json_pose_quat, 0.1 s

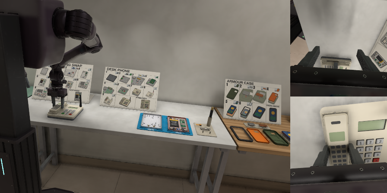R 369 83 827, 0 0 -100, 9 -100 0, 46. L 347 307 922, 3 -31 -95, 99 11 0, 90. Base. Camera -756 -646 1400, 93 13 -34, 18 -98 9
{"right": {"position": [0.369, 0.083, 0.827], "rotation": [0.001, 0.999, 0.047, -0.002], "gripper": 0.046}, "left": {"position": [0.347, 0.307, 0.922], "rotation": [0.117, 0.660, 0.735, -0.107], "gripper": 0.090}, "base": [0.000, 0.000, 0.000]}

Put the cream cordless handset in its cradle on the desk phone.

{"right": {"position": [0.369, 0.083, 0.825], "gripper": 0.040}}
